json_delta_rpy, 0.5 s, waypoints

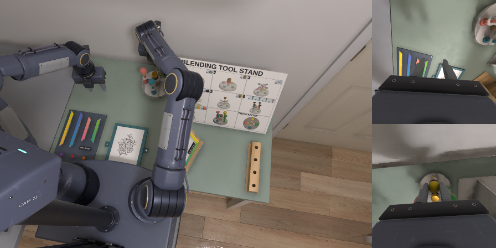R 645 -35 141, 18 0 -98, 0 -100 0, 28. L 452 167 168, 0 0 -100, 19 -98 0, 44. Base. Camera -9 -276 1105, 36 6 -93, 17 -99 0

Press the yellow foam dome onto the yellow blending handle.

{"right": {"position": {"x": 1.9, "y": 0.4, "z": -4.3}, "rotation": {"roll": 0.4, "pitch": 0.6, "yaw": 0.5}, "grip": 0.18}, "left": {"position": {"x": 0.2, "y": 0.1, "z": -0.1}, "rotation": {"roll": 0.1, "pitch": 0.0, "yaw": 0.0}}, "base": {"forward": 0.2, "left": 0.1, "turn_left": 0.0}}
